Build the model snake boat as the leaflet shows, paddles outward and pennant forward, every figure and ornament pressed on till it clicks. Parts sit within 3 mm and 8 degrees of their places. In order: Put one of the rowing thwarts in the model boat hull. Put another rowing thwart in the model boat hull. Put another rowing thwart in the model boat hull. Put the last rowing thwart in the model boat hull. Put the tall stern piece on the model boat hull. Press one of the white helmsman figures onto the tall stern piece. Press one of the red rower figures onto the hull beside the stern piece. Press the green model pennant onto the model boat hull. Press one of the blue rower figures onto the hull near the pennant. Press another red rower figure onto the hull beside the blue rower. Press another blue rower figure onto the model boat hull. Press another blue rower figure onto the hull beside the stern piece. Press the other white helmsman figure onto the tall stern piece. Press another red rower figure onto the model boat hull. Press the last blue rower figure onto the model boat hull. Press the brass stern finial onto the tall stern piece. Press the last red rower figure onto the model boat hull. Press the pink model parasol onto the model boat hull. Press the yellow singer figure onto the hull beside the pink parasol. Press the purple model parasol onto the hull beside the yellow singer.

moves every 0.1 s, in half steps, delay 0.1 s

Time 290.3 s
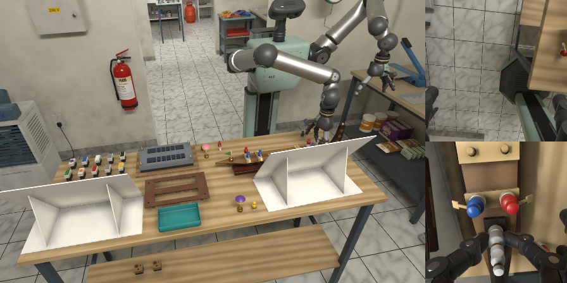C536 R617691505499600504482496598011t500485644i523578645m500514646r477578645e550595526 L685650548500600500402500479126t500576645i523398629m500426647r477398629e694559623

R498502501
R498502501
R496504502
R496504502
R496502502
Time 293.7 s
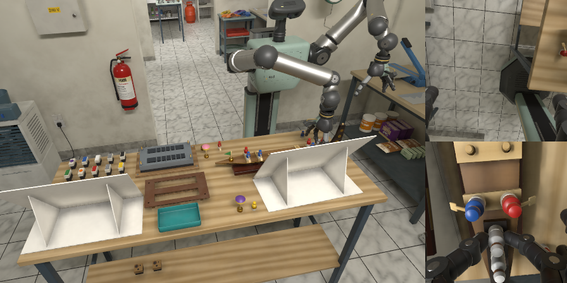C536 R617693505499600504482496598013t500484645i523579644m500515647r477579644e550596526 L685650548500600500402500479126t500576645i523398629m500426647r477398629e694559623

Ri500504498r500504498
Ri500503498m500492497r500503498
R498494501i500503499r500503499
Ri500502499r500502499
Ri500502499
hold
Rt500504499m500494498
Rt500501499m500498499
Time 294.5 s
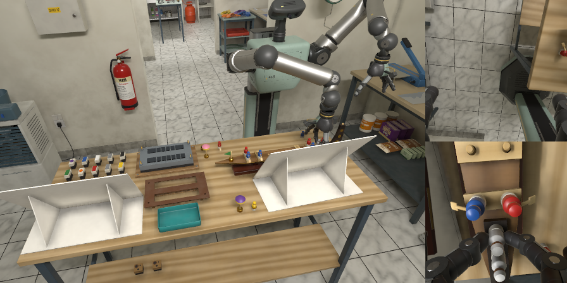C536 R617693505499600504482496598014t500484645i523586641m500516647r477585641e550596526 L685650548500600500402500479126t500576645i523398629m500426647r477398629e694559624

Rt500499500i500499501m500501500
hold
Rt500499500
Rt500498500m500501500
Rt500496500m500503500
Rt500494500i500506496m500506499r500506497
R497500503i500511492m500505499r500511493
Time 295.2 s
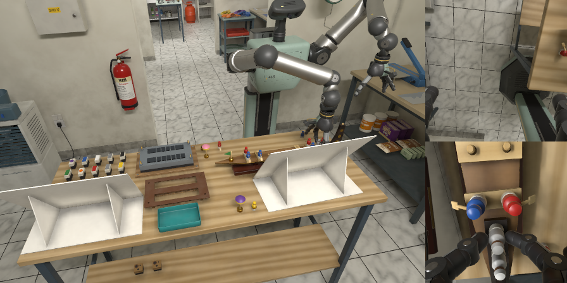C536 R617692505499600504482496598020t500481645i523585642m500519647r477585641e550596526 L685650548500600500402500479126t500576645i523398629m500426647r477398629e694559623

Ri500512492m500503499r500512492
Ri500511492r500511492
Ri500508494r500508494
Ri500505496r500505496
Ri500503497r500502498
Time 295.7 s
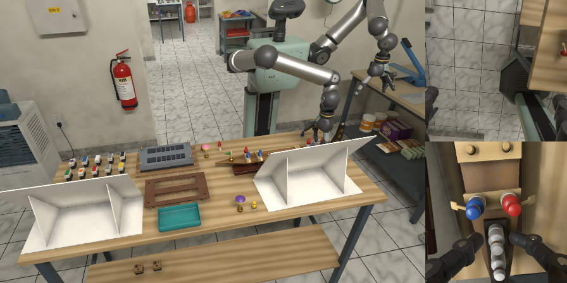C536 R617693505499600504482496598028t500477645i523600631m500522646r477601631e550596526 L685650548500600500402500479126t500576645i523398629m500426647r477398629e694559623

Rr500501499
hold
Ri500504496r500502498
Ri500504496
Ri500504496
Ri500504496r500503497
